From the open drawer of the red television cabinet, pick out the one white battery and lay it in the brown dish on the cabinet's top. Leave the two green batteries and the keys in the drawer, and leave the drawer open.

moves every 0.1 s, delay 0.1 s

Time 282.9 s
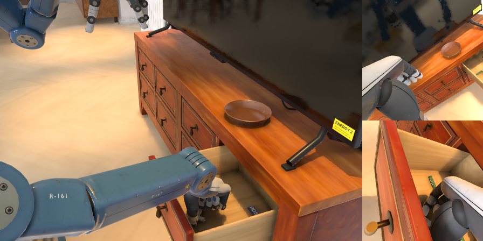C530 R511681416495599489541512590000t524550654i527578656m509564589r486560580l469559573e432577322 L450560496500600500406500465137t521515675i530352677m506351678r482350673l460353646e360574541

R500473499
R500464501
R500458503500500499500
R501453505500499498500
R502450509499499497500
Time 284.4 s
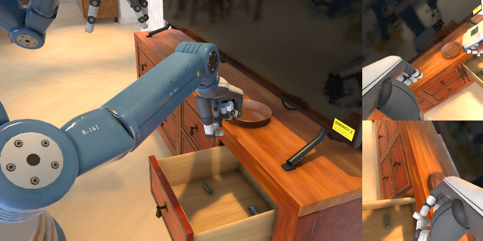C530 R525623445515598487541506591000t524551655i527578657m509564589r486561579l469559572e448567332 L450560496500600500406500465137t521515675i530352677m506351678r482350673l460353646e360574541

R522482544500499495500
R523485542500500495500
R525491540
R525497536
R524503528
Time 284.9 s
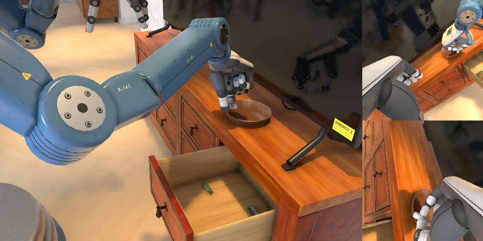C530 R538615468521597486541505591000t524551655i527578657m509564589r486561579l469559572e456561356 L450560496500600500406500465137t521515675i530352677m506351678r482350673l460353646e360574541

R521507520
R516507511
R510506505
R505503500
hold
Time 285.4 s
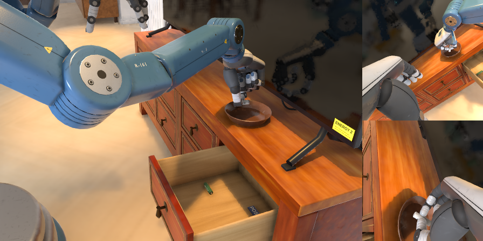C530 R548618479521597485541505591000t524551655i527578657m509564589r486561579l469559572e459556371 L450560496500600500406500465137t521515675i530352677m506351678r482350673l460353646e360574541

hold
hold
hold
hold
R502503502
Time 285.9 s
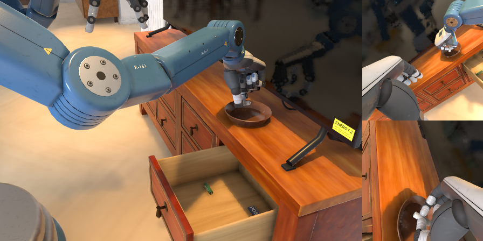C530 R548619478522597486541504591000t524551655i527578657m509564589r486561579l469559572e459557371 L450560496500600500407500465137t521515675i530352677m506351678r482350673l460353646e360574541

R504508504t503506497i501494496
R503513504
R502514501500499499500
R500512501
R499509500
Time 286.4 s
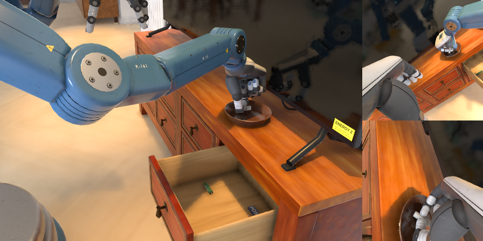C530 R550625480522596486540504592000t526551655i527577656m509564589r486561579l469559572e458556375 L450560496500600500406500465137t521515675i530352677m506351678r482350673l460353646e360574541

R499506500
R500504498
hold
hold
hold
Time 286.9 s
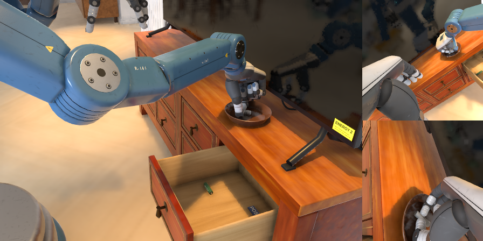C530 R550628480523596487540503592000t526550655i527577656m509564589r486561579l469559572e458557375 L450560496500600500406500465137t521515675i530352677m506351678r482350673l460353646e360574541

Rt500505498i500496498
Rt500502499i500498499
Rt500499500i500501500
hold
Rt500499500i500501500
Rt500499500i500501500
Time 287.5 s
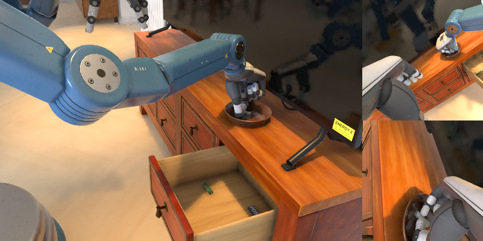C530 R550628480523596487540503592001t526549655i526579656m509564589r486561579l469559572e457557375 L450560496500600500406500465137t521515675i530352677m506351678r482350673l460353646e360574541

Rt500497500i500503500
Rt500493501i499509500m500499505r500498503l501498503
Rt499495500m500499508r500496505l500498505
Rt499498499i499505500m500499508r500497509l501497508
Rt499502499m500500509r500499506l501498507
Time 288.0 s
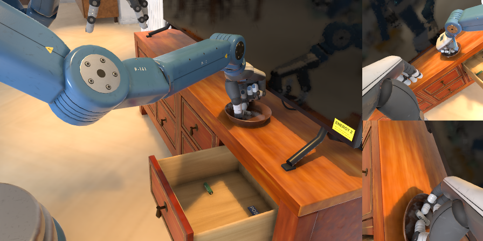C530 R550628480523596486540503592009t526544655i526587656m509563594r486559582l469558575e457557375 L450560496500600500406500465137t521515675i530352677m506351678r482350673l460353646e360574541

Rm500499508r500500504l500500504
R500497499m500499505r500500503l500500502
R499493499m499500503r500500503l500500503
R499487499r500500503
R497477498r500500503
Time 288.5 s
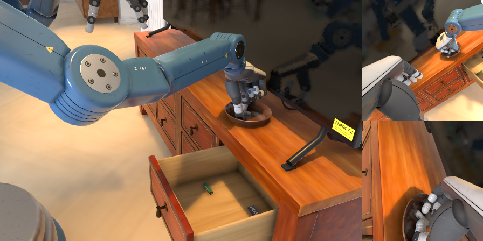C530 R550627480523596486540503592007t525545654i525588656m509562604r486558590l469556582e458557375 L450560496500600500406500465137t521515675i530352677m506351678r482350673l460353646e360574541

R495468497m500500501e507493491
R489462492
R483461486
R478463481
R475466477
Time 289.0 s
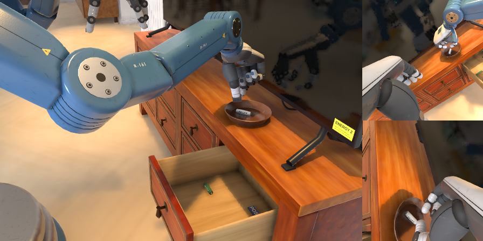C530 R546611477524596487540502592007t525546654i525588656m509562605r486558593l469556584e460556366 L450560496500600500406500465137t521515675i530352677m506351678r482350673l460353646e360574541

R472473474
R470479472
R473484473
R476488477
R481492483
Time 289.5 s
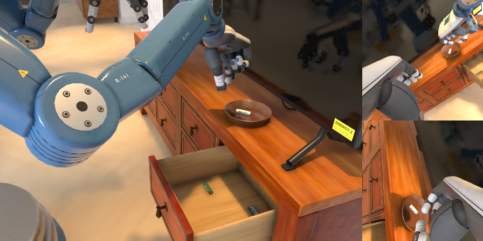C530 R532597463525596488540501592007t525546654i525588656m509562605r486558593l469556584e458559347 L450560496500600500406500465137t521515675i530352677m506351678r482350673l460353646e360574541

R486494487
R493496493
hold
R499500499
hold
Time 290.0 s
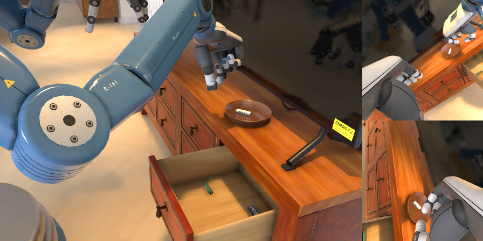C530 R526595458523596487540503592007t525546654i525588656m509562605r486558593l469556584e456560341 L450560496500600500406500465137t521515675i530352677m506351678r482350673l460353646e360574541

hold
hold
hold
hold
hold
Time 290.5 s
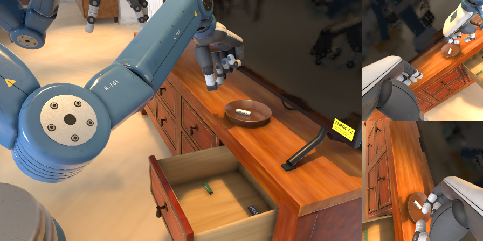C530 R526595458523596486540503592007t525546654i525588656m509562605r486558593l469556584e456560341 L450560496500600500406500465137t521515675i530352677m506351678r482350673l460353646e360574541

hold
hold
hold
hold
hold
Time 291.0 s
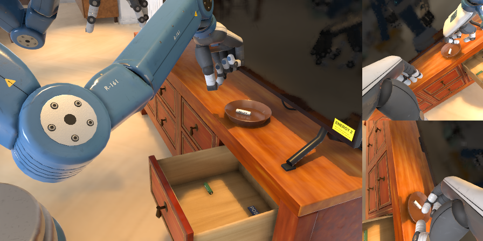C530 R526595458523596486540503592007t525546654i525588656m509562605r486558593l469556584e456560341 L450560496500600500406500465137t521515675i530352677m506351678r482350673l460353646e360574541

done
